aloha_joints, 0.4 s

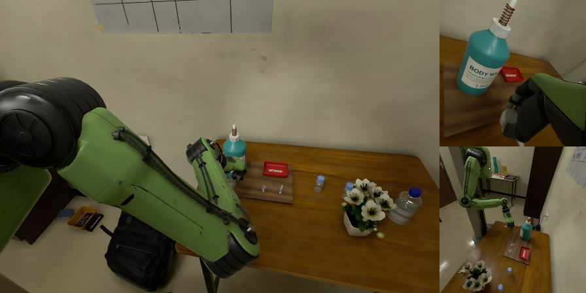R joints -16 38 114 -84 77, 370 -413 114, 0 -1 -100, 48 -88 1, 24, tips 16 26 124, 24 65 126, 7 65 125, -10 43 55. Torso joints 765. Base. Camera -200 -377 729, 78 0 -62, -6 -100 -6
[-0.273, 0.668, 1.985, -1.472, 1.336, 0.25, 0.016, 0.026, 0.124, 0.024, 0.065, 0.126, 0.007, 0.065, 0.125, -0.010, 0.043, 0.055, 0.765, 0.000, 0.000, 0.000]

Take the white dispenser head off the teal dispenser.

[-0.371, 0.657, 1.900, -1.213, 1.253, 0.09, 0.018, 0.046, 0.118, 0.023, 0.054, 0.123, 0.006, 0.056, 0.122, -0.010, 0.043, 0.056, 0.765, 0.000, 0.000, 0.000]
